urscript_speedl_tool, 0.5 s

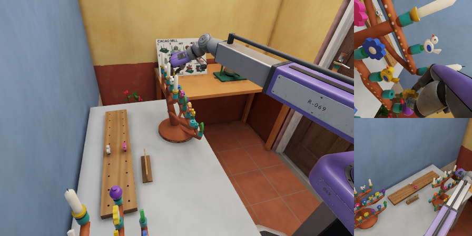R -1 397 929, -19 84 51, -97 -7 -25, 0, tips 16 41 122, 16 61 122, 7 33 70, -8 29 64, -17 31 56. Base. Camera 1468, 2 60 80, 100 -4 0

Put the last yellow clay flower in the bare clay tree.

speedl(in_tool([0.010, -0.001, 0.005, 0.00, 0.00, 0.00]), a=5)
rq_move(255)
set_thumb([0.000, 0.000, 0.000])
set_index([0.000, 0.000, 0.000])
set_middle([0.000, 0.000, 0.000])
set_ring([0.000, 0.000, 0.000])
set_little([0.000, 0.000, 0.000])
set_base([0.000, 0.000, 0.000])
